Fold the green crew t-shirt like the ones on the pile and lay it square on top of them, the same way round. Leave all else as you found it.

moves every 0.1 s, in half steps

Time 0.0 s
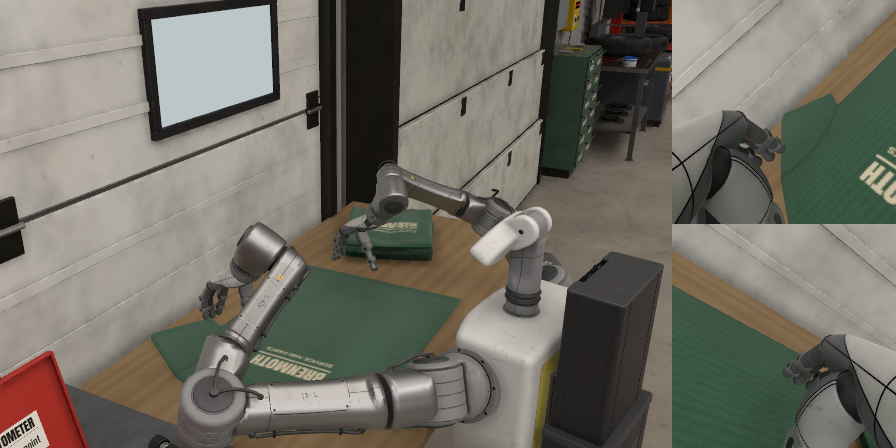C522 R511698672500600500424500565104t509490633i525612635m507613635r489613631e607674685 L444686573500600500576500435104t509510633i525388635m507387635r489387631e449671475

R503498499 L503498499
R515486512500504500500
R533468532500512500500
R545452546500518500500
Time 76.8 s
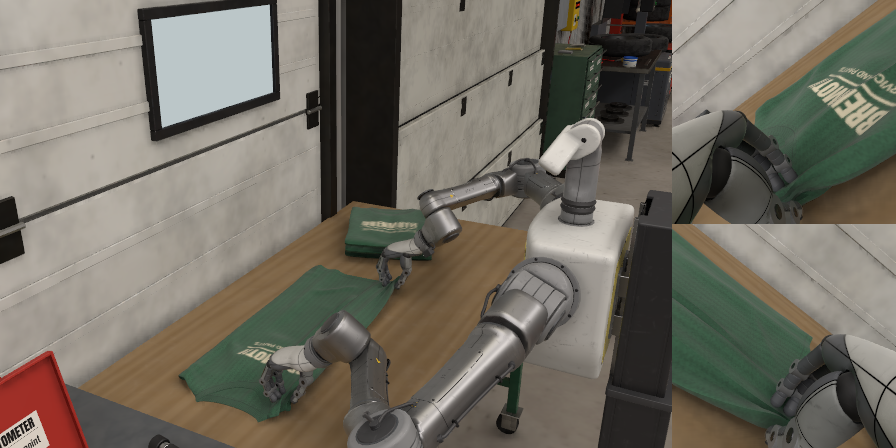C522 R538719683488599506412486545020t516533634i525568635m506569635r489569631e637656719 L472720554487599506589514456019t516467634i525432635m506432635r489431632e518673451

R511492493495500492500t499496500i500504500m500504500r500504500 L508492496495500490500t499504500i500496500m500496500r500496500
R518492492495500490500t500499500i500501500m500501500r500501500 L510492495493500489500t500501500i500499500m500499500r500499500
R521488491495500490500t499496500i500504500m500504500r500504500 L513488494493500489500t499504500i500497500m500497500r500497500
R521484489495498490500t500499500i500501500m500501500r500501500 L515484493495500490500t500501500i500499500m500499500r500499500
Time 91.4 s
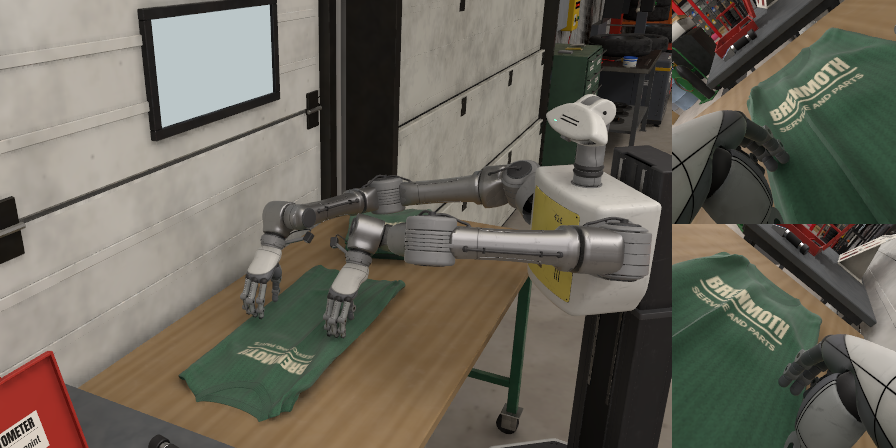C522 R454715644500600500456500410075t511506634i525596636m507596635r489597631e536666716 L501716621500600500545500590075t511495634i525404636m507404635r489403631e547638566

R503508499 L503508497
R503510497 L503510499
R503510497 L501510498
R503510499 L501510498
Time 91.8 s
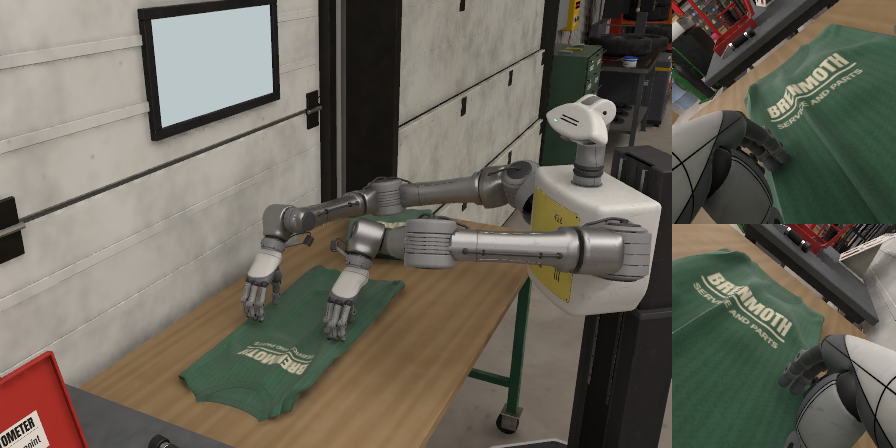C522 R454718644500600500456500410075t511506634i525596636m507596635r489597631e537668716 L501718621500600500545500590075t511495634i525404636m507404635r489403631e547640566

R503510499 L503510499
R503510499 L503510499
R503510499 L503510499
R503510499 L503508497
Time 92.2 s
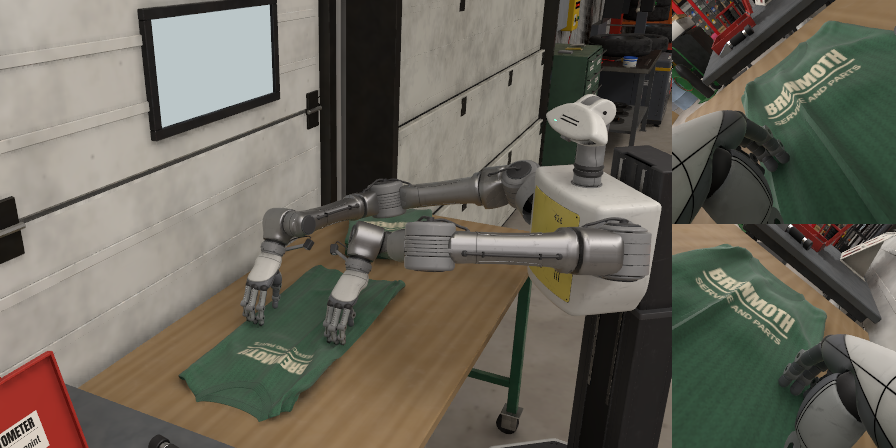C522 R454720644500600500456500410075t511506634i525596636m507596635r489597631e537669715 L501720621500600500545500590075t511495634i525404636m507404635r489403631e547641567

R503508499 L503508497
R503506499 L501506498
R503504499 L501506498
R503504497 L503506499
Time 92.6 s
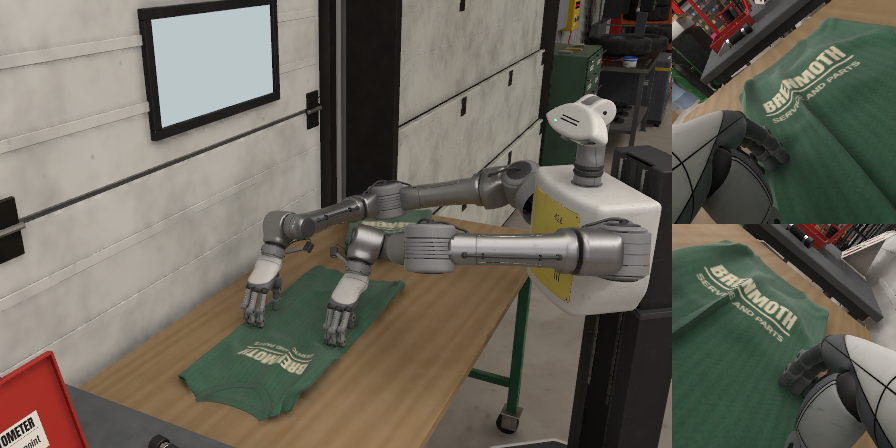C522 R454722644500600500456500410075t511506634i525596636m507596635r489597631e537670715 L501722620500600500545500590075t511495634i525404636m507404635r489403631e547642567

R503498499 L503498499
Lt500499500i500501500m500501500r500502500
Lt500494500i500504500m500503500r500505500
Lt500492500i500505500r500506500
